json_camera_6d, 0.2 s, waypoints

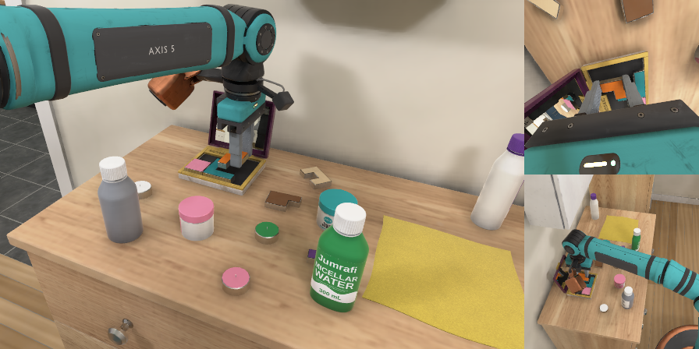R -40 -37 725, -5 84 54, -38 48 -79, 39. Camera 404, 5 -84 -54
{"arm": {"position": [-0.040, -0.037, 0.725], "rotation": [0.926, 0.240, -0.293, -0.375, 0.482, -0.792], "gripper": 0.039}}

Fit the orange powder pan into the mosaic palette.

{"arm": {"position": [-0.041, -0.034, 0.727], "rotation": [0.929, 0.237, -0.285, -0.367, 0.483, -0.795], "gripper": 0.033}}
